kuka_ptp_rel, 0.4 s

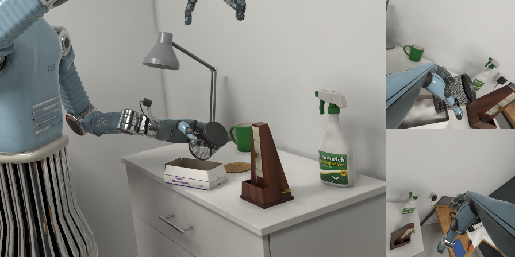R joints 111 46 -70 91 -111 85 -110, 599 4 511, 0 0 -100, 100 0 0, 108, tips 16 23 126, 25 155 127, 7 155 127, -11 156 122, -28 156 103. L joints -4 31 -27 122 -36 -58 141, 494 206 138, 73 -55 -40, -56 -82 10, 84, tips 18 -30 126, 26 -132 130, 7 -130 130, -11 -129 124, -28 -156 103. Torso joints 450. Camera 936 -1377 571, -28 93 -23, 96 27 -10

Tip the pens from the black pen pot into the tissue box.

L: PTP_REL {A1 2.82, A2 -2.14, A3 -0.18, A4 -3.40, A5 -0.21, A6 0.64, A7 -0.14}
L: GRIP(69.1)
